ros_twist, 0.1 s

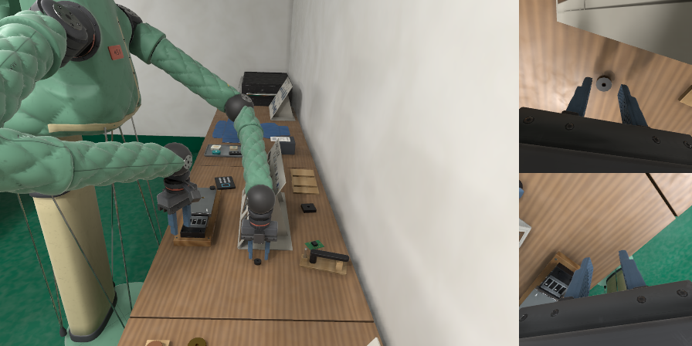R 396 -359 184, 0 0 -100, -54 -84 0, 40. L 624 -291 34, 0 0 -100, 100 -5 0, 40. Base. Camera 603 -1183 745, 1 91 -42, 100 0 3

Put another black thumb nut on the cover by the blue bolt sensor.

right_twist: {linear: {x: 0.000, y: 0.000, z: 0.000}, angular: {x: 0.00, y: 0.00, z: 0.00}}
right_gripper: {position: 0.040}
left_twist: {linear: {x: -0.008, y: -0.006, z: -0.042}, angular: {x: 0.00, y: 0.00, z: -0.13}}
left_gripper: {position: 0.040}
cmd_vel: {linear: {x: 0.000, y: 0.000}, angular: {z: 0.00}}
